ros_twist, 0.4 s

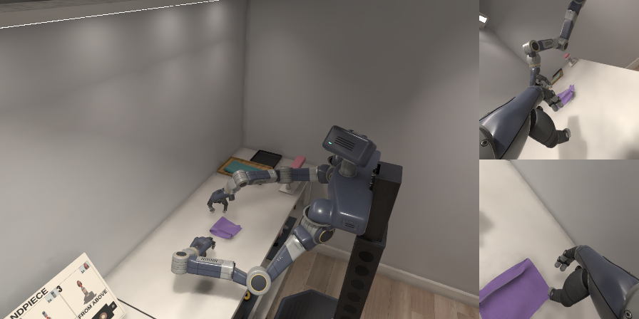R 611 37 96, 0 -6 -100, 96 29 -1, 42, tips 15 19 124, 24 75 125, 6 75 125, -10 40 66, -21 39 60. L 518 304 86, 9 -47 -88, 5 88 -47, 44, tips 15 -17 124, 24 -76 125, 6 -76 126, -10 -40 66, -21 -39 60. Base. Camera -29 1184 1179, 36 -78 -51, -90 -43 2

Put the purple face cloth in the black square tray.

right_twist: {linear: {x: -0.006, y: 0.024, z: -0.033}, angular: {x: 0.08, y: 0.12, z: -0.57}}
right_gripper: {position: 0.042}
right_thumb: {thumb_x: 0.000, thumb_y: 0.000, thumb_z: 0.000}
right_index: {index_x: 0.000, index_y: 0.000, index_z: 0.000}
right_middle: {middle_x: 0.000, middle_y: 0.000, middle_z: 0.000}
right_ring: {ring_x: 0.000, ring_y: 0.000, ring_z: 0.000}
right_little: {little_x: 0.000, little_y: 0.000, little_z: 0.000}
left_twist: {linear: {x: 0.000, y: 0.000, z: 0.000}, angular: {x: 0.00, y: 0.00, z: 0.00}}
left_gripper: {position: 0.044}
left_thumb: {thumb_x: 0.000, thumb_y: 0.000, thumb_z: 0.000}
left_index: {index_x: 0.000, index_y: 0.000, index_z: 0.000}
left_middle: {middle_x: 0.000, middle_y: 0.000, middle_z: 0.000}
left_ring: {ring_x: 0.000, ring_y: 0.000, ring_z: 0.000}
left_little: {little_x: 0.000, little_y: 0.000, little_z: 0.000}
cmd_vel: {linear: {x: 0.000, y: 0.000}, angular: {z: 0.000}}
